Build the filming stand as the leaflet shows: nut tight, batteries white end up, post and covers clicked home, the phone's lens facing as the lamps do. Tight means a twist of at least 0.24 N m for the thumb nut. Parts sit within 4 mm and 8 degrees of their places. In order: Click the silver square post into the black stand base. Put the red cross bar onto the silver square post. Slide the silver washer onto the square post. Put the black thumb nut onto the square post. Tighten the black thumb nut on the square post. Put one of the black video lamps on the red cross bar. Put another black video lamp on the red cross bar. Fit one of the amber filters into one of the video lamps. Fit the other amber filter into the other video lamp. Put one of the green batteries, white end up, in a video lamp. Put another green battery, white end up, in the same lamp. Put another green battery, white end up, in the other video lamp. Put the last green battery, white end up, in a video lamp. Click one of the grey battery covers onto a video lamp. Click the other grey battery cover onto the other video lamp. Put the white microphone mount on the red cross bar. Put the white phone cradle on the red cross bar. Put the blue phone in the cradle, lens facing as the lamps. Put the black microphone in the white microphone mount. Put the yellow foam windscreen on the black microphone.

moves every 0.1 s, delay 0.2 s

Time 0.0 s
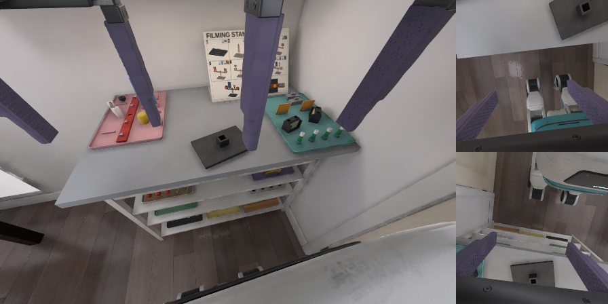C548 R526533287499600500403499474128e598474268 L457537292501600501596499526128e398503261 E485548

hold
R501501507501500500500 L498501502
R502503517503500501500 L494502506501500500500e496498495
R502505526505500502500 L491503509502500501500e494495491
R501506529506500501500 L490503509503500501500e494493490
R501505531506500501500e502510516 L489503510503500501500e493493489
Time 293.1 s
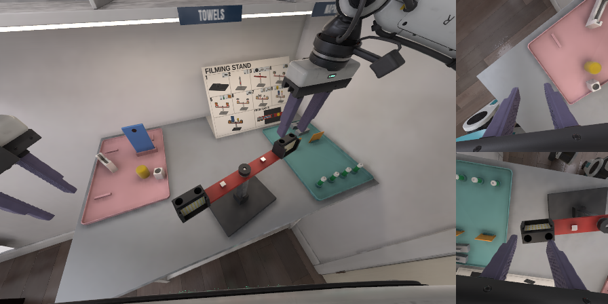C548 R546568330496600507406498467055e610521287 L414578281500600501512499599045e365533230 E497548

R512503511499514500500
R512503511499514500491e500497499
R511502512499514500500
R510501512500515499489
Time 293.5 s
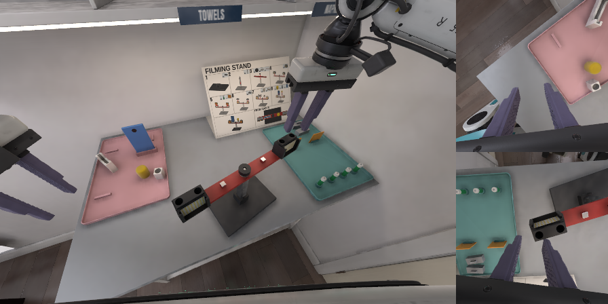C548 R551569334498600507401499488039e611521287 L414578281500600501513499599045e365533230 E497548

R510503512500515499500
R511503512499515500500
R510504513499515500500
R509504513500515500500
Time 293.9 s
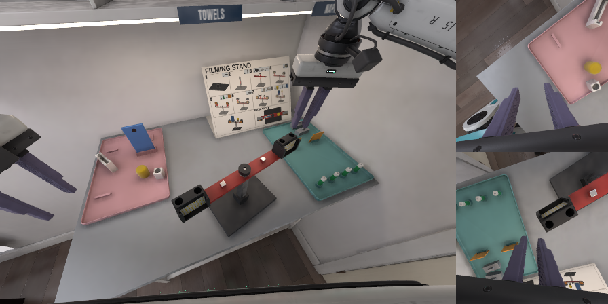C548 R555570339500600506401499510019e610520287 L414578281500600501512499599045e365533230 E497548

R509505512500515500500
R509506511500514500500
R509508511499514501500
R509509512499515501500
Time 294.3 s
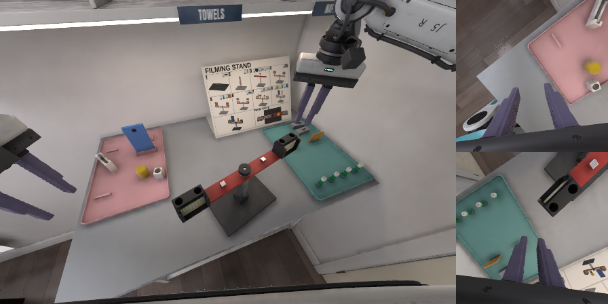C548 R560572344501600505406499533019e609521288 L414578281500600501512499599045e365533230 E497548

R509510513500515501500
R508511514500514500500
R508512514500514500500
R507513513500514501500
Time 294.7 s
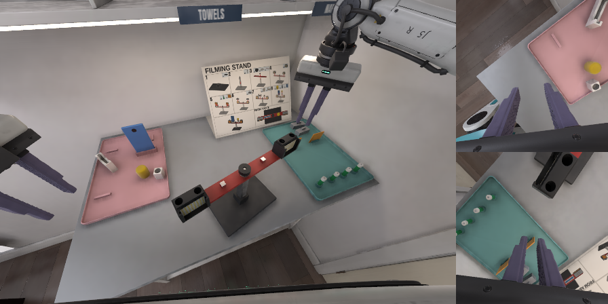C548 R564576349500600503416499554019e608523289 L414578281500600501512499599045e365533230 E497548

R506514513499514501500
R506515513499513500500
R506515512500513500500
R507515510500513500500
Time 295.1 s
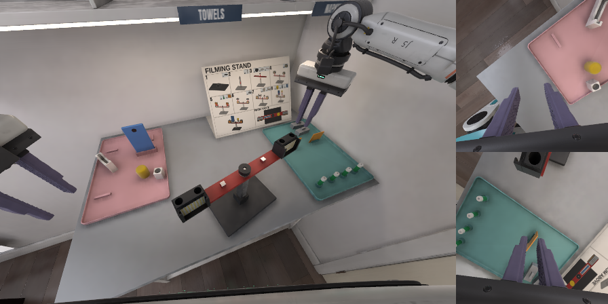C548 R567581355500600501429499571019e605525291 L414578281500600501513499599045e365533230 E497548

R508515510500512500500
R507515511500511501500
R506519510500511501500
R506523509501511500500
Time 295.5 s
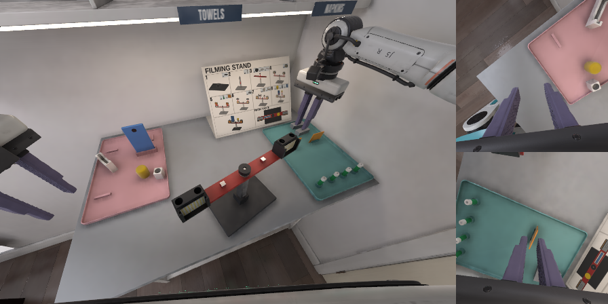C548 R570588360500600501444500583019e603528293 L414578281500600501512499599045e365533230 E497548

R506525508501510499500
R505524506500509500500
R503522504500506500500
R501519502501503500500
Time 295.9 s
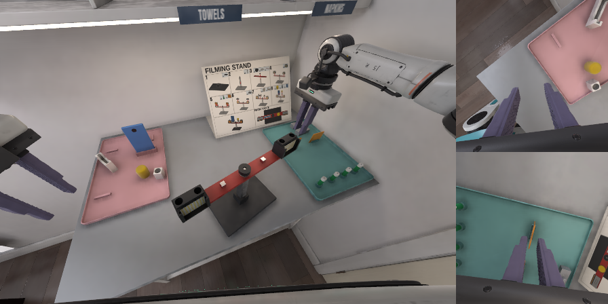C548 R573598364500600501459499591019e601532295 L414578281500600501512499599045e365533230 E497548

R500512500
R500504500500501500500
R500500500
hold
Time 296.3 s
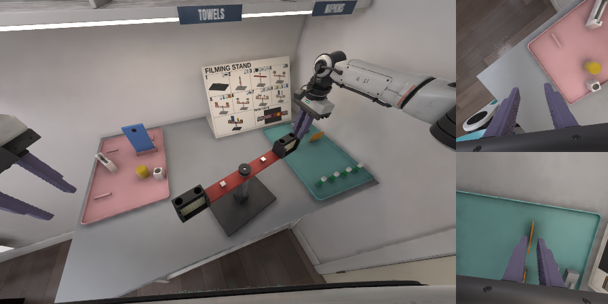C548 R573606365500600501464499593019e600536295 L414578281500600501512499599045e365533230 E497548

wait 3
R500503499
R500505498
R501507498
R501508500
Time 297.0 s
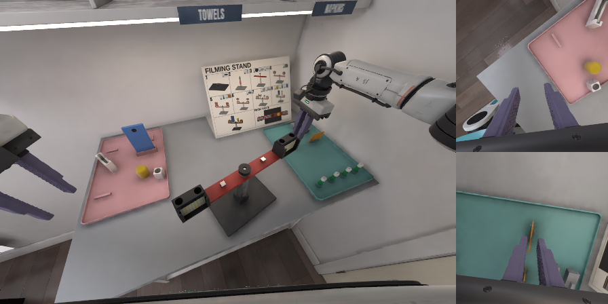C548 R573606365500600501465499594019e600536295 L414578281500600501512499599045e365533230 E497548

R500508501
R499507500
R499504500
hold
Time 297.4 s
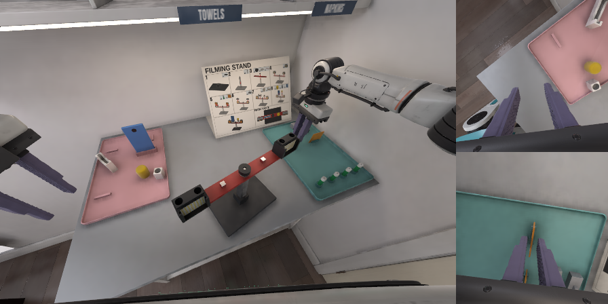C548 R574610365500600501465499594019e600538295 L414578281500600501512499599045e365533230 E497548

hold
hold
R500500500500500500493
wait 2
R500500500500500500504
